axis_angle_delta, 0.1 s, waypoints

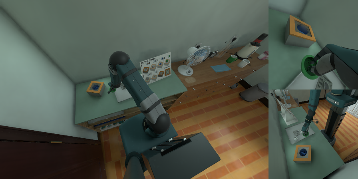R 580 178 898, -1 0 -100, 96 29 -1, 0, tips 15 37 124, 16 58 126, 7 45 63. Base. Camera 5 148 1728, 50 -19 -85, -36 -93 0

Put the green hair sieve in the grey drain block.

position: 4.0 5.8 1.3; rotation: -0.04 -0.03 1.00 2.1; gripper: 0.0; thumb: 0.1 1.4 -0.5; index: 0.2 -1.4 -0.5; middle: 0.0 0.0 0.0
base: 0.0 0.0 0.0
